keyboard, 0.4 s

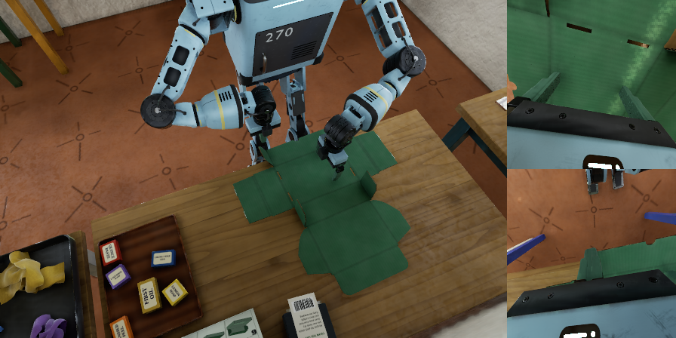R 6 944 644, 0 100 1, 92 -1 38, 0. L 233 974 549, -1 100 0, 38 0 -93, 110. Base. Camera 999, -3 88 48, 100 3 0

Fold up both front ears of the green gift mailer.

R> a35 r8 s22 k1 L> d16 f2
